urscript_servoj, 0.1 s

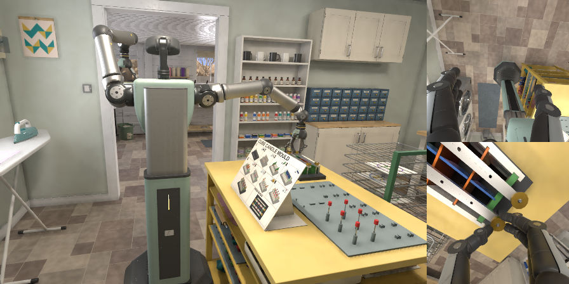R joints 19 105 -85 51 -37 50 20, 87 -873 945, 0 2 -100, 74 67 2, 17, tips 0 -17 145, 23 13 145, 0 18 146, -23 89 140. L joints 159 15 -144 84 -83 66 -142, 506 224 1360, 0 0 -100, 0 -100 0, 126, tips 0 76 145, 23 -74 147, 0 -74 147, -23 -74 147. Torso joints 786. Base. Camera -1354 71 1432, 94 -24 -26, -24 -97 3
servoj([0.3250, 1.8339, -1.4897, 0.8913, -0.6451, 0.8661, 0.3493]) # right
rq_move(220) # right
set_thumb([0.000, -0.017, 0.145]) # right
set_index([0.023, 0.013, 0.145]) # right
set_middle([0.000, 0.018, 0.146]) # right
set_ring([-0.023, 0.089, 0.140]) # right
servoj([2.7802, 0.2691, -2.5184, 1.4643, -1.4546, 1.1471, -2.4749]) # left
rq_move(0) # left
set_thumb([0.000, 0.076, 0.145]) # left
set_index([0.023, -0.074, 0.147]) # left
set_middle([0.000, -0.074, 0.147]) # left
set_ring([-0.023, -0.074, 0.147]) # left
set_torso([0.786])
set_base([0.000, 0.000, 0.0000])

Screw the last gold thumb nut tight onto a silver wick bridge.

servoj([0.4574, 1.8087, -1.5260, 0.8338, -0.7817, 0.8321, 0.6520]) # right
rq_move(250) # right
set_thumb([0.000, -0.009, 0.141]) # right
set_index([0.023, 0.009, 0.144]) # right
set_middle([0.000, 0.008, 0.143]) # right
set_ring([-0.023, 0.090, 0.140]) # right
set_base([0.000, 0.000, 0.0002])
